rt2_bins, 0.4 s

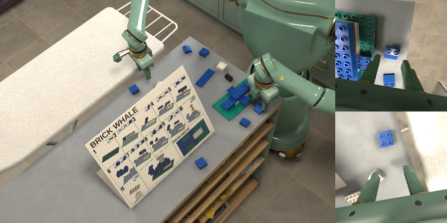R 546 -381 918, -2 2 -100, -39 -92 -1, 48. L 440 67 896, 0 0 -100, 38 92 0, 42. Base. Camera 1298 337 2179, -42 -36 -83, -54 84 -8

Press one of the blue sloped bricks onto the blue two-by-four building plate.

0 161 114 113 127 125 125 143 128 128 128 128 128 128 157 128 128 128
